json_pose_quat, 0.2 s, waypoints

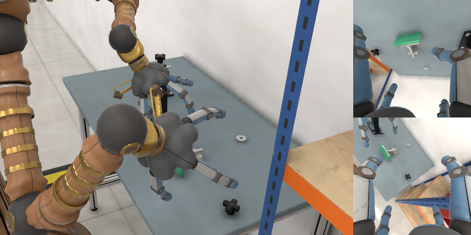R 404 -661 304, 68 36 -64, 34 -93 -15, 195, tips 0 -110 179, 109 0 179, 0 109 179, -109 0 179. L 531 -293 185, 43 -29 -85, -39 80 -46, 142, tips 0 81 179, 144 0 159, 0 -81 179, -145 0 158. Base. Camera 45 -1270 826, 39 76 -52, 89 -45 2
{"right": {"position": [0.404, -0.661, 0.304], "rotation": [0.143, -0.896, -0.127, -0.402], "gripper": 0.195, "thumb": [0.000, -0.110, 0.179], "index": [0.109, 0.000, 0.179], "middle": [0.000, 0.109, 0.179], "ring": [-0.109, 0.000, 0.179]}, "left": {"position": [0.531, -0.293, 0.185], "rotation": [0.178, -0.247, 0.931, -0.202], "gripper": 0.142, "thumb": [0.000, 0.081, 0.179], "index": [0.144, 0.000, 0.159], "middle": [0.000, -0.081, 0.179], "ring": [-0.145, 0.000, 0.158]}, "base": [0.000, 0.000, 0.000]}

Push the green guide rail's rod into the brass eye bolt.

{"right": {"position": [0.403, -0.661, 0.305], "rotation": [0.142, -0.895, -0.128, -0.403]}, "left": {"position": [0.526, -0.310, 0.176], "rotation": [0.188, -0.191, 0.950, -0.160], "index": [0.146, 0.000, 0.157], "ring": [-0.146, 0.000, 0.157]}}
